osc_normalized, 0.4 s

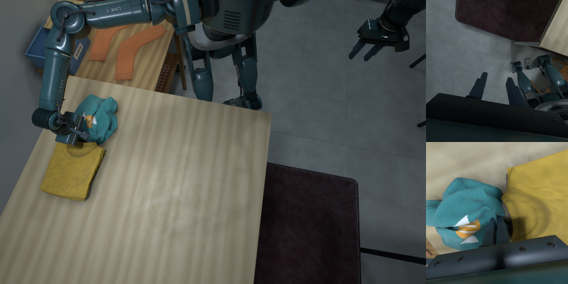R 216 -698 37, -11 7 -99, 84 -52 -14, 4. L 382 308 288, 0 0 -100, -46 -89 0, 42. Base. Camera 688 -368 884, -30 15 -94, 36 93 4

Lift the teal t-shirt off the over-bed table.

[-0.002, 0.000, 0.088, 0.000, 0.000, 0.000, -0.01, 0.000, 0.000, 0.000, 0.000, 0.000, 0.000, 0.24, 0.000, 0.000, 0.000]
